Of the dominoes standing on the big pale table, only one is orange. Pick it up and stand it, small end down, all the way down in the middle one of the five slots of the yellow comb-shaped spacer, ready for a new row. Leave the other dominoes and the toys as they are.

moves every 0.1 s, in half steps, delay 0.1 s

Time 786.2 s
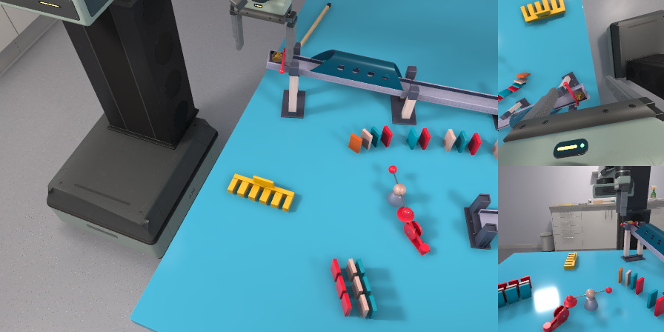C554 R500673455500600500408500538110e477606464

hold
R502500499500498500500
R515500490499490498500
R538500477497478497500
R562500464493464496500
R585498449490450493500
R600498439488440492500
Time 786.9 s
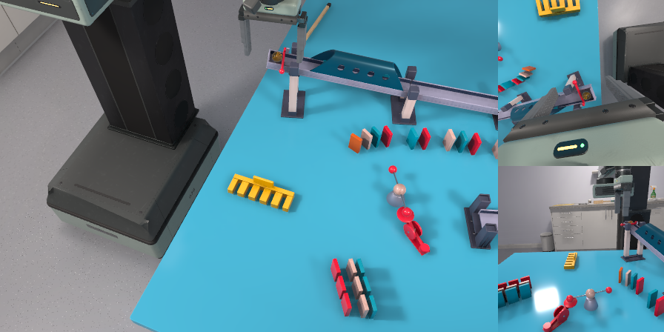C554 R508673451502600498403502524110e483606461

R611496432485432494500
R618496427481428493500
R617494425481428495500
R609492431480434496500
R598490438480442496500
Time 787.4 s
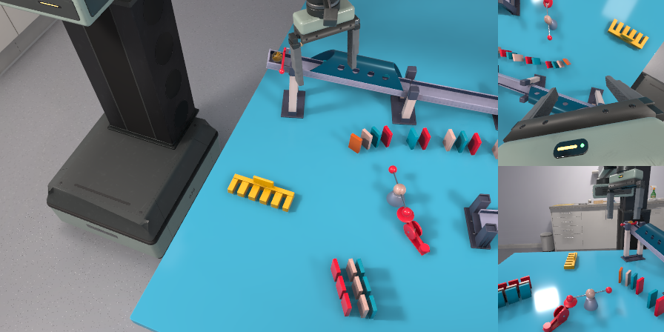C554 R536672433511599488407506463110e505606450

R579492450484452498500
R556494464488466499500
R531496480492480500500
hold
R501498498
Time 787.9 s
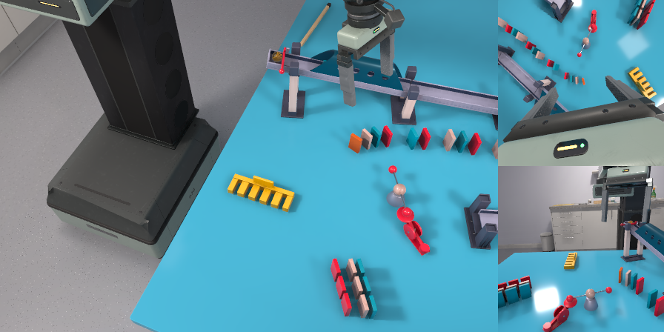C554 R555671422517597482428500431110e520606443

hold
hold
R500500500
R500508500e499508502
R500520500e499522502
R500536500e500534500
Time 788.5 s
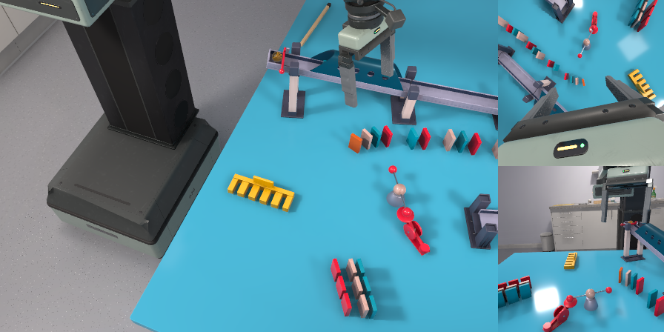C554 R555672421518597482428500430110e520607443

R500548500e502544499
R500558500e505546495
R500558500e503546497
R500556500e502546499
R500556500e501546498
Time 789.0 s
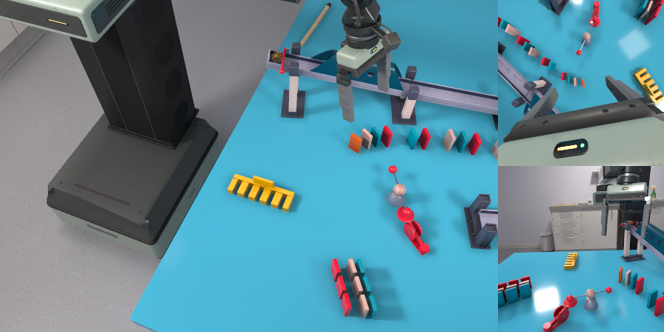C554 R555684422517597483428500430110e520618442

R500558500e501546498
R500556500e500544500
R500556500e500546500
R500556500e500546500
R500556500e500546500
